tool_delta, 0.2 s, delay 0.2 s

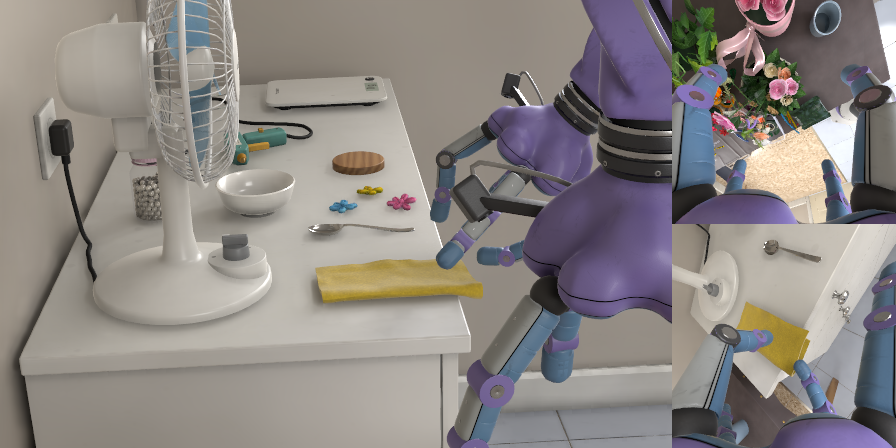R 132 496 1205, -63 77 13, 71 63 -30, 50, tips 0 -35 179, 144 0 159, 0 35 179, -146 0 157. L 166 386 587, 0 100 0, -24 0 97, 195, tips 0 110 179, 110 0 179, 0 -110 179, -110 0 179. Camera 1376, -1 37 93, 100 4 0

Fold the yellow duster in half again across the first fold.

R501511498501487469501t500500500i502500498m500500501r499500501 L500500500
